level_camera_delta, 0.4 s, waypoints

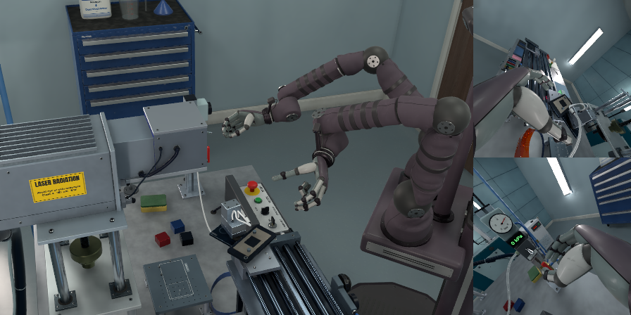R 6 1083 1769, -68 38 -63, -68 0 73, 19, tips 15 25 139, 21 59 140, 4 59 140, -12 60 136, -27 63 121. L 170 926 1214, -86 31 -41, -44 -4 90, 110, tips 15 21 139, 24 -105 140, 6 -104 140, -9 -32 70, -23 -32 63. Camera 2103, 2 56 83, 100 -3 0

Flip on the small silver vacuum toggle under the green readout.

R490503492500500500501t500500500i500500500m500500500r500500500 L500500500500500500501t500501500m500500500r500500499l500500500
